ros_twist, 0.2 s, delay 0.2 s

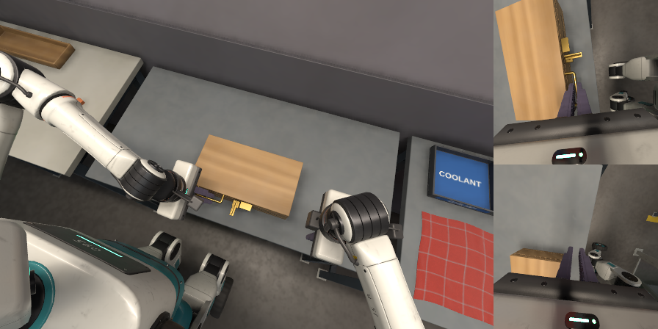R 346 -384 129, 0 0 -100, -100 -7 0, 16. L 334 -89 72, 19 -23 -95, -98 -7 -18, 7. Base. Camera 241 -258 725, 33 15 -93, 38 -92 -1

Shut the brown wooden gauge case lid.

right_twist: {linear: {x: 0.000, y: 0.000, z: 0.000}, angular: {x: 0.00, y: 0.00, z: 0.00}}
right_gripper: {position: 0.016}
left_twist: {linear: {x: 0.002, y: -0.001, z: -0.003}, angular: {x: 0.01, y: 0.00, z: 0.00}}
left_gripper: {position: 0.007}
cmd_vel: {linear: {x: 0.000, y: 0.000}, angular: {z: 0.00}}
